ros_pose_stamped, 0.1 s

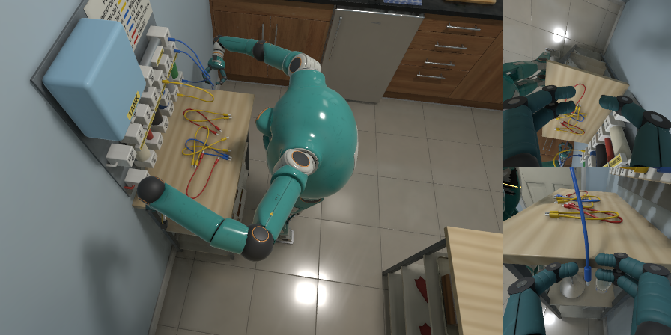R 472 -391 864, 0 93 -37, 99 4 11, 22, tips 0 -20 129, 12 19 131, -12 19 131. L 413 408 1131, 5 -17 -98, 97 25 0, 30, tips 0 25 129, 12 -23 130, -12 -23 131. Base. Camera 95 749 2109, 7 -48 -88, -99 -15 0
right_pose: {position: {x: 0.4722, y: -0.3912, z: 0.8638}, orientation: {x: -0.550, y: -0.620, z: -0.419, w: 0.371}}
right_gripper: {position: 0.0217}
right_thumb: {thumb_x: 0.0000, thumb_y: -0.0201, thumb_z: 0.1295}
right_index: {index_x: 0.0115, index_y: 0.0189, index_z: 0.1307}
right_middle: {middle_x: -0.0115, middle_y: 0.0186, middle_z: 0.1306}
left_pose: {position: {x: 0.4134, y: 0.4076, z: 1.1308}, orientation: {x: 0.609, y: 0.789, z: -0.052, w: 0.070}}
left_gripper: {position: 0.0304}
left_thumb: {thumb_x: 0.0000, thumb_y: 0.0246, thumb_z: 0.1291}
left_index: {index_x: 0.0115, index_y: -0.0227, index_z: 0.1303}
left_middle: {middle_x: -0.0115, middle_y: -0.0231, middle_z: 0.1307}
base: {forward: 0.0000, left: 0.0000, turn_left: 0.000}

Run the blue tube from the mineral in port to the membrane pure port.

right_pose: {position: {x: 0.4718, y: -0.3862, z: 0.8605}, orientation: {x: -0.553, y: -0.617, z: -0.418, w: 0.373}}
right_gripper: {position: 0.0203}
right_thumb: {thumb_x: 0.0000, thumb_y: -0.0191, thumb_z: 0.1295}
right_index: {index_x: 0.0115, index_y: 0.0187, index_z: 0.1303}
right_middle: {middle_x: -0.0115, middle_y: 0.0187, middle_z: 0.1304}
left_gripper: {position: 0.0309}
left_thumb: {thumb_x: 0.0000, thumb_y: 0.0249, thumb_z: 0.1299}
left_index: {index_x: 0.0115, index_y: -0.0225, index_z: 0.1303}
left_middle: {middle_x: -0.0115, middle_y: -0.0235, middle_z: 0.1310}
base: {forward: 0.0001, left: 0.0000, turn_left: 0.000}
